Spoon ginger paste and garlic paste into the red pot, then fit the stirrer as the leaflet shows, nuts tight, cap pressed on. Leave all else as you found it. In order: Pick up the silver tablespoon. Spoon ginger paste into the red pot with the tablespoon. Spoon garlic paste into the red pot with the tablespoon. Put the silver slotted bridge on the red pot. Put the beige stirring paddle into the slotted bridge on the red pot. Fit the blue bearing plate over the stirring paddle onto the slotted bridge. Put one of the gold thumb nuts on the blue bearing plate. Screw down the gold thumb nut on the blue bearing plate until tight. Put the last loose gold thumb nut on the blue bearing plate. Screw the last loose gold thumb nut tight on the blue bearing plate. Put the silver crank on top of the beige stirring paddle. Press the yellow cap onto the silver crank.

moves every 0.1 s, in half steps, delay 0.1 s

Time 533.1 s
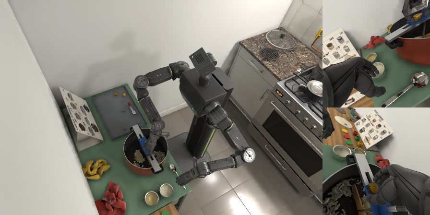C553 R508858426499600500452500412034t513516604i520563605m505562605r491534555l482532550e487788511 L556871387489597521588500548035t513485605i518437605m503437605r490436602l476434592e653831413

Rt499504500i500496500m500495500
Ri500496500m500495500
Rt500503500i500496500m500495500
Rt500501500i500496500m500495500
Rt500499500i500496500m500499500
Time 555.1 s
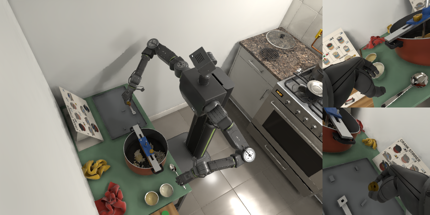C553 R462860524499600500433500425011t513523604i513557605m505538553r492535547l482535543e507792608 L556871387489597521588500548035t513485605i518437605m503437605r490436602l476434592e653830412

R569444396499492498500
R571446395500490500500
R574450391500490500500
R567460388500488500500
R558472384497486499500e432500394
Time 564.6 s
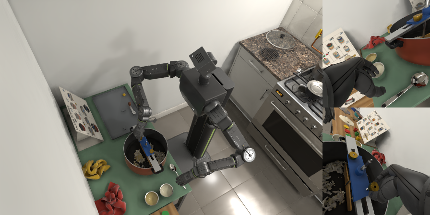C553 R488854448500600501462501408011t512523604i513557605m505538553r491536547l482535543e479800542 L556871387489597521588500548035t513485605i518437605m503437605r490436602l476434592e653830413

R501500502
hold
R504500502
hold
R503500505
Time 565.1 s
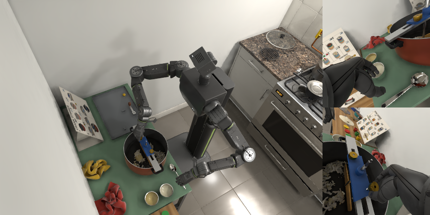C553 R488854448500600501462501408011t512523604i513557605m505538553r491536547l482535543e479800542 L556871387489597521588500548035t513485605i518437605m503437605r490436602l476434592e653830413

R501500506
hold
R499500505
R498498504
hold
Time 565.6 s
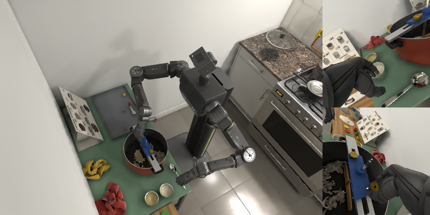C553 R488854448500600501462501408011t512523604i513557605m505538553r491536547l482535543e479800543 L556871387489597521588500548035t513485605i518437605m503437605r490436602l476434592e653830413

R498500501
hold
R500500500
hold
R504498502
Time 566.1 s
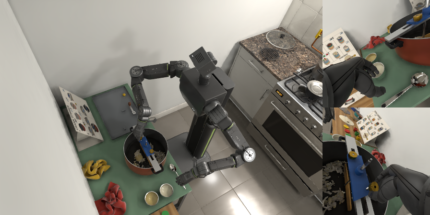C553 R488854448500600501462501408011t513523604i513557605m505538553r491536547l482535543e479800543 L556871387489597521588500548035t513485605i518437605m503437605r490436602l476434592e653830413

hold
hold
hold
hold
hold
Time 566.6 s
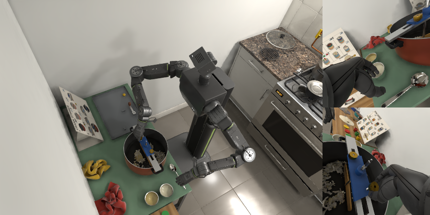C553 R488854448500600501462501408011t513523604i513557605m505538553r491536547l482535543e479800543 L556871387489597521588500548035t513485605i518437605m503437605r490436602l476434592e653830413

hold
hold
hold
hold
hold
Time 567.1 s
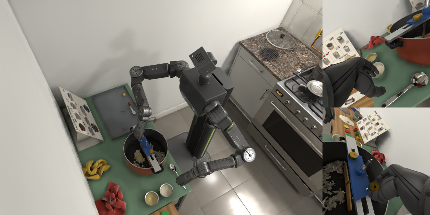C553 R488854448500600501462501408011t513523604i513557605m505538553r491536547l482535543e479800543 L556871387489597521588500548035t513485605i518437605m503437605r490436602l476434592e653830413

hold
hold
hold
hold
R501496502
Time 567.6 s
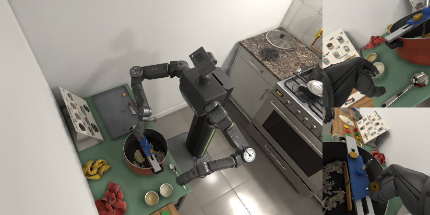C553 R488854448500600501462501408011t513523604i513557605m505538553r491536547l482535543e479800543 L556871387489597521588500548035t513485605i518437605m503437605r490436602l476434592e653830413

R501494502
R505492501497502499500
R507494500
hold
hold
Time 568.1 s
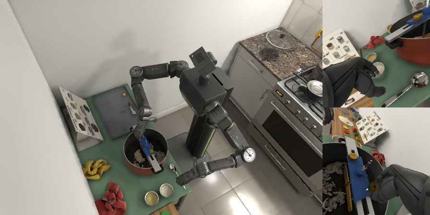C553 R489854448500600500461500408011t513523604i513557605m505538553r491536547l482535543e479800543 L556871387489597521588500548035t513485605i518437605m503437605r490436602l476434592e653830413

hold
hold
hold
hold
hold
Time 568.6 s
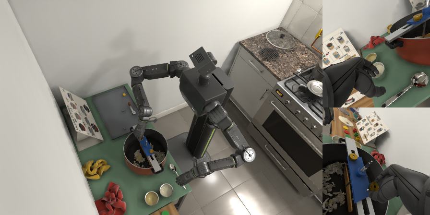C553 R489854448501600500461500408011t513523604i513557605m505538553r491536547l482535543e479800542 L556871387489597521588500548035t513485605i518437605m503437605r490436602l476434592e653830413

hold
hold
hold
hold
hold
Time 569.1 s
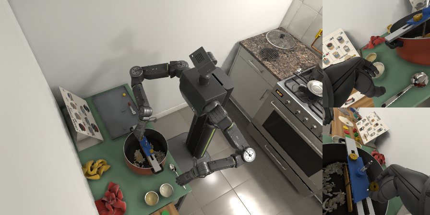C553 R489854448500600500461500408011t513523604i513557605m505538553r491536547l482535543e479800542 L556871387489597521588500548035t513485605i518437605m503437605r490436602l476434592e653830413

hold
hold
hold
hold
hold
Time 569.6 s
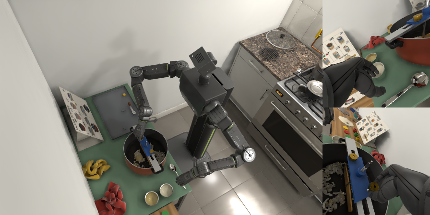C553 R489854448500600500461500408011t513523604i513557605m505538553r491536547l482535543e479800542 L556871387489597521588500548035t513485605i518437605m503437605r490436602l476434592e653830413

hold
hold
hold
hold
hold
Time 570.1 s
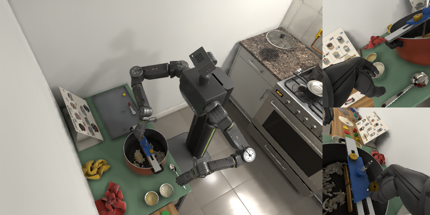C553 R489854448500600500461500408011t513523604i513557605m505538553r491536547l482535543e479800542 L556871387489597521588500548035t513485605i518437605m503437605r490436602l476434592e653830413

hold
hold
hold
hold
R501498502500498500500
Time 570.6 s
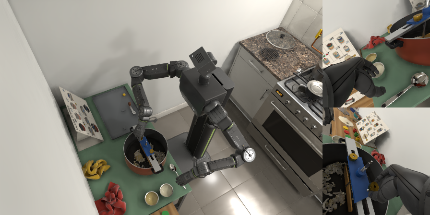C553 R489854448500600500461500408011t513523604i513557605m505538553r491536547l482535543e479800542 L556871387489597521588500548035t513485605i518437605m503437605r490436602l476434592e653830413

R500500500501498502500
R498504501
R499508503
R500510504
R502510503
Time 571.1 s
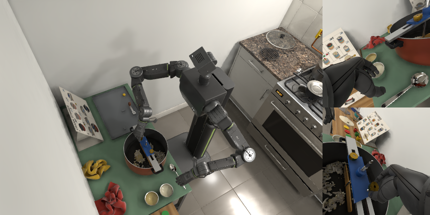C553 R489854448500600500462500408011t513523604i513557605m505538553r491536547l482535543e479800542 L556871387489597521588500548035t513485605i518437605m503437605r490436602l476434592e653830413

R501512502
R501512502
R501512502
R501510502
hold
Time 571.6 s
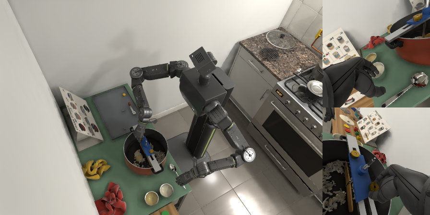C553 R489857448500600500462500408012t512523605i513556605m505538553r491536547l482535543e479802542 L556871387489597521588500548035t513485605i518437605m503437605r490436602l476434592e653830413

R501498502
hold
hold
hold
hold
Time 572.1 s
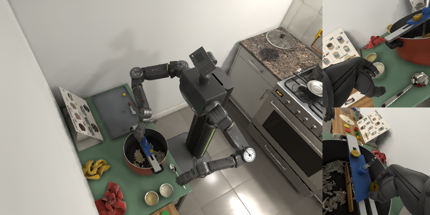C553 R489857448500600500462500408012t512522605i513556605m505538553r491536547l482535543e479802542 L556871387489597521588500548035t513485605i518437605m503437605r490436602l476434592e653830413

hold
hold
hold
hold
hold
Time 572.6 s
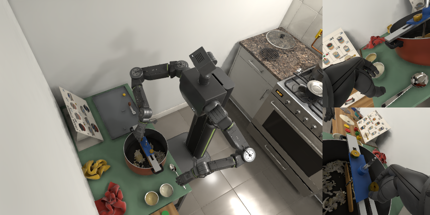C553 R489857448500600500462500408012t512522605i513556605m505538553r491536547l482535543e479802542 L556871387489597521588500548035t513485605i518437605m503437605r490436602l476434592e653830413

hold
hold
hold
hold
hold
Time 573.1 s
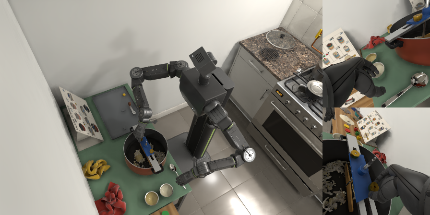C553 R489857448500600500462500408012t512522605i513556605m505538553r491536547l482535543e479802542 L556871387489597521588500548035t513485605i518437605m503437605r490436602l476434592e653830413

hold
hold
Rt501511498i501490498
Rt500503499i500497499m500500501r500500501l500500501
Rt500496500i500505500m500500502
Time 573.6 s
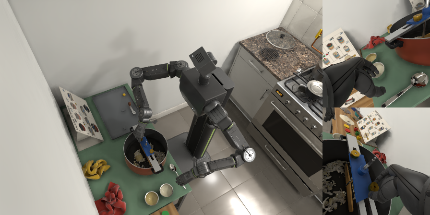C553 R489857448500600500462500408012t512522605i513556605m505538553r491536547l482535543e479802542 L556871387489597521588500548035t513485605i518437605m503437605r490436602l476434592e653830413

Rt498496500i502505500m500500503r500499502l500499502
Rt493498500i507502500r500499502
Rt487503500i512497500m500500502l501499502
Rt486507500i513493500r500500502
Rt491508500i509493500m500500501
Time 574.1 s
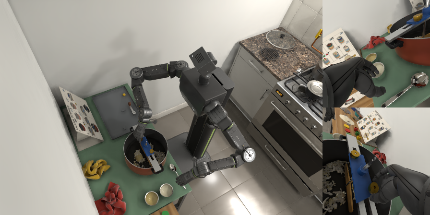C553 R489857447500600500462500408015t503520605i522558605m505538556r491535549l482534545e479802542 L556871387489597521588500548035t513485605i518437605m503437605r490436602l476434592e653830413

Rt500509500i502492499m500500501
Rt507511499i496490498l500500501
Rt509511499i493489497m500500501
Rt509507500i494493498
Rt509505500r500500501
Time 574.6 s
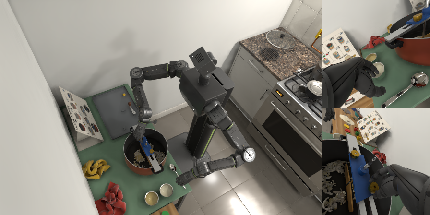C553 R489857448500600500462500408003t500529605i526550605m505538558r491535551l482534546e479802542 L556871387489597521588500548035t513485605i518437605m503437605r490436602l476434592e653830413

Rt510505499i494493497m500500501
Rt510506498i494493497
Rt511507498i493493497
Rt511508498i493493497
Rt511509497i494492497
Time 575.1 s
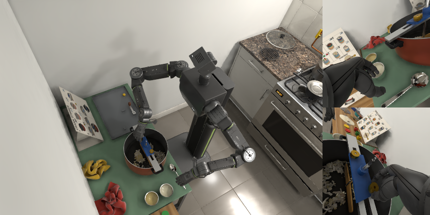C553 R489857447500600500462500408009t505524605i520554606m505538559r491535552l482534547e479802542 L556871387489597521588500548035t513485605i518437605m503437605r490436602l476434592e653830413

Ri495491497
Rt508511497
Rt503499500i498502500
Rt501496500i499505500
Rt500496500i500505500
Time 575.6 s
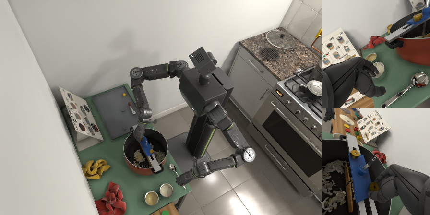C553 R489857448500600500462500408013t513521605i512557605m505538559r491535552l482534547e479802542 L556871387489597521588500548035t513485605i518437605m503437605r490436602l476434592e653830413

Rt495497500i504503500
Rt489501500i511499500
Rt485506500i515494500
Rt487508499i512493500
Rt495509499i505492499
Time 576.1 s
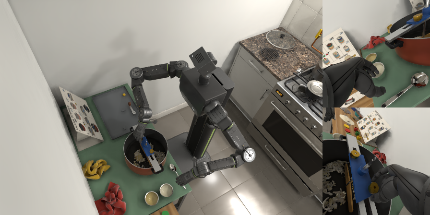C553 R489857447500600500462500408014t501521605i525557606m505538559r491535552l482534547e479802542 L556871387489597521588500548035t513485605i518437605m503437605r490436602l476434592e653830413

Rt503510500i497490499
Rt508511500i493489498
Rt510507500
hold
Rt510506499i495493497
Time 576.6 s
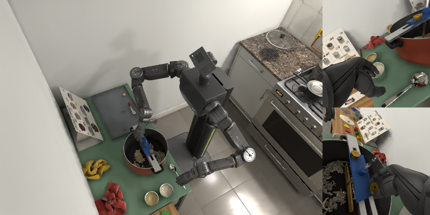C553 R489857448500600500462500408004t500527605i525551606m505538559r491535552l482534547e479802542 L557871387489597521588500548035t513485605i518437605m503437605r490436602l476434592e653830413

Rt510506499i494493497
Rt511507498i493493496
Rt511507498i493493497
Rt511509497i494492497
Rt510510497i495491497
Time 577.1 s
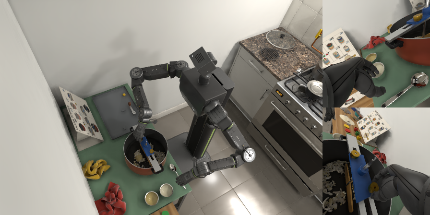C553 R489857447500600500462500408010t506523605i518555606m505538559r491535552l482534547e479802542 L556871387489597521588500548035t513485605i518437605m503437605r490436602l476434592e653830413

Rt509511497
Rt504500500i497501500
Rt502497500i498504500
Rt502496500i499505500
Rt499497500i502503500
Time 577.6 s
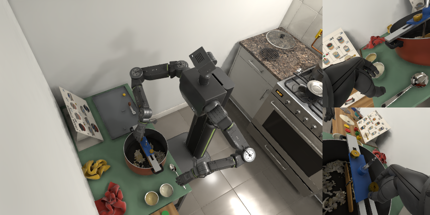C553 R489857448500600500462500408015t513520605i513558606m505538559r491535552l482534547e479802542 L556871387489597521588500548035t513485605i518437605m503437605r490436602l476434592e653830413

Rt492500500i508500500
Rt485504500i513496500
Rt485507500i514493500
Rt491508499i508492499
Rt500510500i500491499
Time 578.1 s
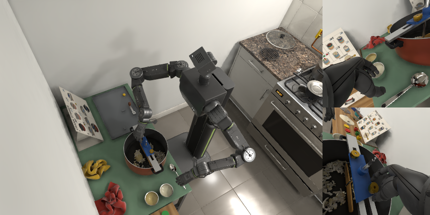C553 R489857447500600500462500408012t498522605i527556606m505538559r491535552l482534547e479802542 L556871387489597521588500548035t513485605i518437605m503437605r490436602l476434592e653830413

Rt507511500i494490498
Rt509511499i493490497
Rt510507500i495493498
Ri495493497
Rt510506499i494493497
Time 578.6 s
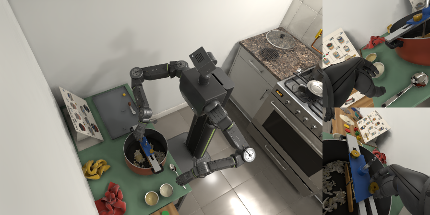C553 R489857447500600500462500408004t500528605i525551605m505538559r491535552l482534547e479802542 L556871387489597521588500548035t513485605i518437605m503437605r490436602l476434592e653830413

Rt511506498i494493497
Rt512507498i494493497
Rt512508497i494492497
Rt511509497i494492497
Rt510510497i495491497
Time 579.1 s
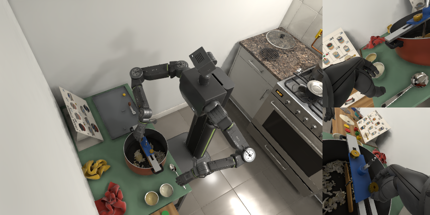C553 R489857447500600500462500408011t507523605i518555605m505538559r491535552l482534547e479802542 L556871387489597521588500548035t513485605i518437605m503437605r490436602l476434592e653830413

Rt508511497
Rt504499500i498502500
Rt503496500i499505500
Rt500496500i500505500
Rt495498500i506502500
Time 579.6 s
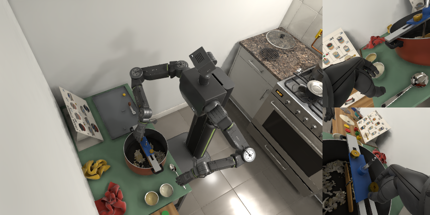C553 R489857448500600500462500408016t513520605i512559605m505538559r491535552l482534547e479802542 L556871387489597521588500548035t513485605i518437605m503437605r490436602l476434592e653830413

Rt488502500i512498500
R499500503t485506500i515494500
Rt488508500i510492500
Rt497509499i503492499
Rt505511499i496490498
